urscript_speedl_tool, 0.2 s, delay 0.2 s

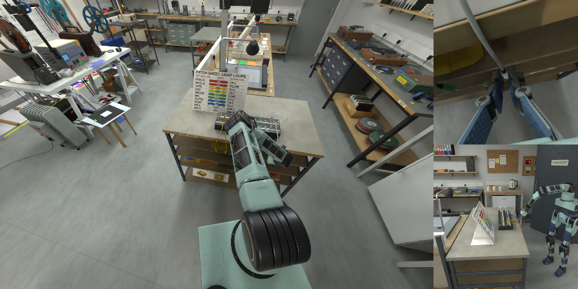R 375 841 573, 10 83 55, 98 1 -20, 10. Base. Camera 1593, 0 76 65, 100 0 0

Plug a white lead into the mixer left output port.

speedl(in_tool([0.069, -0.004, -0.177, -0.05, 0.31, -0.04]), a=5)
rq_move(255)
set_base([0.000, 0.000, 0.00])
